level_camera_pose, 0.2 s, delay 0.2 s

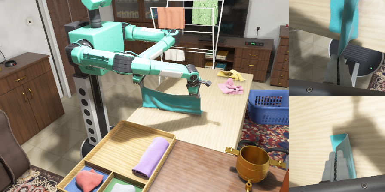R 277 716 1186, 30 90 32, -37 42 -83, 2. L -65 718 1364, 6 94 34, -47 33 -82, 2. Base. Camera 1668, -3 51 86, 100 7 0
R569679547530590532463542417002 L484679591506594534453533418002 B500500500

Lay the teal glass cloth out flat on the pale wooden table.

R565687538531589534464544418000 L480687583507593535453534419000
